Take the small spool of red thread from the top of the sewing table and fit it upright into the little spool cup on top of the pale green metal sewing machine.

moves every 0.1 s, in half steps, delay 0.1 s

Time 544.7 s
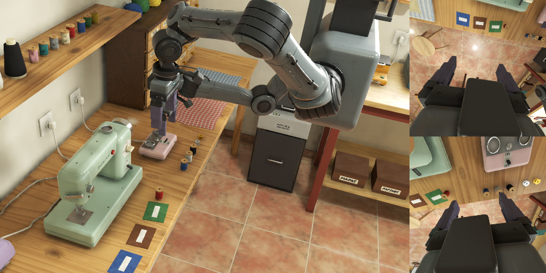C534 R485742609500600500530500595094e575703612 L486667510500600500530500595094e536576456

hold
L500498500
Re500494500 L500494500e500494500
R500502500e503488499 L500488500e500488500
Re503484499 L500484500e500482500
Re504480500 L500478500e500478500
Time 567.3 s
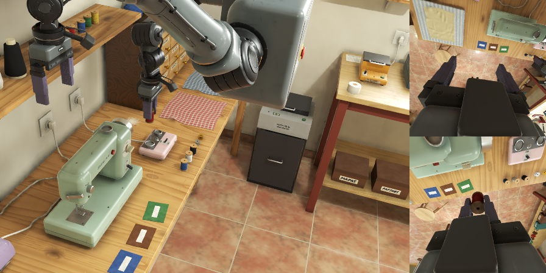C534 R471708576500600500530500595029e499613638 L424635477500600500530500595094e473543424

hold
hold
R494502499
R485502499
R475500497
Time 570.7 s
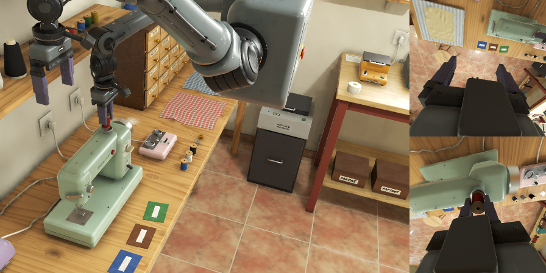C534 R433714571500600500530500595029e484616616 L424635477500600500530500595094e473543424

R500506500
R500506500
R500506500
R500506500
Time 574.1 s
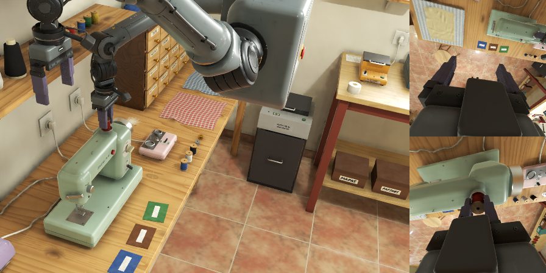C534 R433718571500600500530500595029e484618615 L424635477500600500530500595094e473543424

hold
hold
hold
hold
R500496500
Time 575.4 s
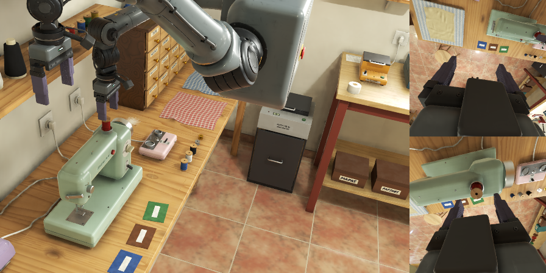C534 R437705571500600500530500595078e485613618 L424635477500600500530500595094e473543424

R554482493500500500505e508466524
R557492492e511480523
R556498494501500498505e514498522
R554500493e513502520
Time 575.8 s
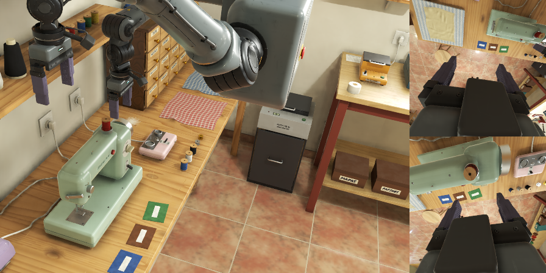C534 R448702569500600500530500595089e487607624 L424635477500600500530500595094e473543424

R550500493500500500504
R542502496
R533502496e510514511
R522502495e511528510
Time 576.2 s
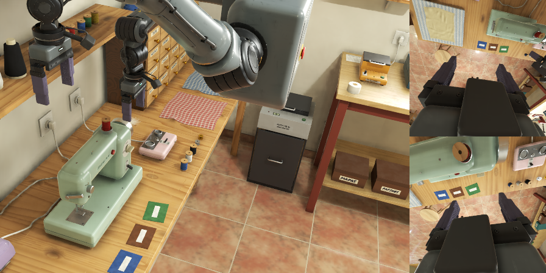C534 R459702568500600501530499595093e490609629 L424635477500600500530500595094e473543424

R515502496e510530507
Re505520503
hold
R500500500
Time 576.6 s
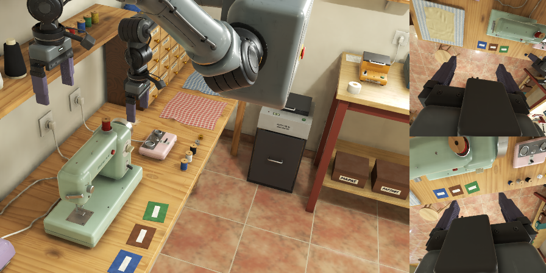C534 R461702567500600501530500595093e492613630 L424635477500600500530500595094e473543424

hold
hold
hold
hold
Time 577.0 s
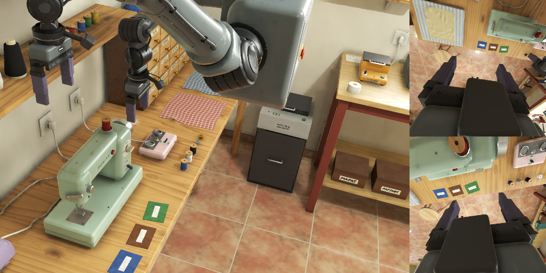C534 R461702567500600501530499595093e492614630 L424635477500600500530500595094e473543424

hold
hold
hold
hold
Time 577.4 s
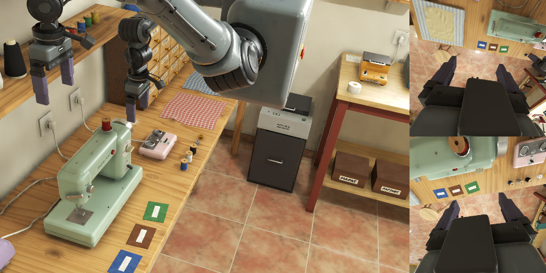C534 R461702567500600501530499595093e492614630 L424635477500600500530500595094e473543424

done
